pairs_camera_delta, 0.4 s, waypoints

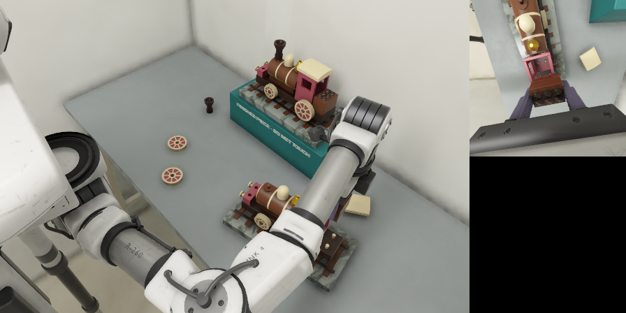R 208 94 748, 1 67 74, 61 -59 53, 54. Base. Camera 813, 0 -67 -74

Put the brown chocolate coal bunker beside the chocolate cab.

position x=+11 y=+59 z=+40 rotation rx=-0.4 ry=-0.4 rz=-0.9 grip=-10 | base forward=+0 left=+0 turn_left=+0.0
